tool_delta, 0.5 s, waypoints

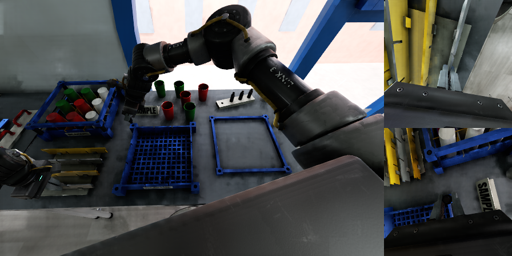R -276 480 407, -49 87 -1, -3 0 100, 18. L -499 570 139, 0 100 0, 3 0 -100, 3. Base. Head -17 54. Camera 1451, 0 81 58, 100 0 0

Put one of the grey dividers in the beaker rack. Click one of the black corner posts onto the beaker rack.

R495500513500500500482 L501500500499500500497 B500500500 E497500
